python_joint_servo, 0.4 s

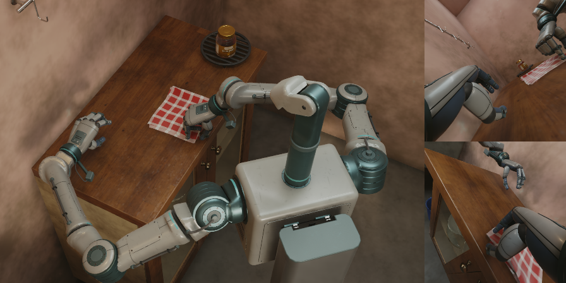R joints 77 23 99 103 -86 -66 23, 451 146 916, 1 6 -100, 27 96 6, 12, tips 15 25 122, 15 69 123, 6 36 87, -9 32 78, -18 32 70. L joints 151 113 29 90 -5 -63 -74, 515 413 958, 56 -52 -64, -47 44 -76, 41, tips 15 -16 122, 21 -73 123, 4 -72 123, -13 -73 120, -28 -79 107. Torso joints 775. Camera -656 421 2358, 59 -18 -79, -27 -96 1
right.servo_j([1.341, 0.398, 1.729, 1.799, -1.503, -1.149, 0.405])
right.gripper.move(0.012)
right.move_thumb(0.015, 0.025, 0.122)
right.move_index(0.015, 0.069, 0.123)
right.move_middle(0.006, 0.036, 0.087)
right.move_ring(-0.009, 0.032, 0.078)
right.move_little(-0.018, 0.032, 0.070)
left.servo_j([2.631, 1.979, 0.500, 1.571, -0.092, -1.099, -1.292])
left.gripper.move(0.041)
left.move_thumb(0.015, -0.016, 0.122)
left.move_index(0.021, -0.073, 0.123)
left.move_middle(0.004, -0.072, 0.123)
left.move_ring(-0.013, -0.073, 0.120)
left.move_little(-0.028, -0.079, 0.107)
torso.move(0.775)

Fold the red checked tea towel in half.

right.servo_j([1.344, 0.398, 1.723, 1.798, -1.504, -1.154, 0.406])
right.gripper.move(0.001)
right.move_thumb(0.016, 0.034, 0.120)
right.move_index(0.016, 0.058, 0.121)
right.move_middle(0.006, 0.036, 0.084)
right.move_ring(-0.009, 0.031, 0.075)
right.move_little(-0.017, 0.032, 0.069)
left.servo_j([2.634, 1.978, 0.496, 1.569, -0.090, -1.100, -1.293])
left.move_thumb(0.015, -0.017, 0.122)
left.move_little(-0.028, -0.080, 0.107)
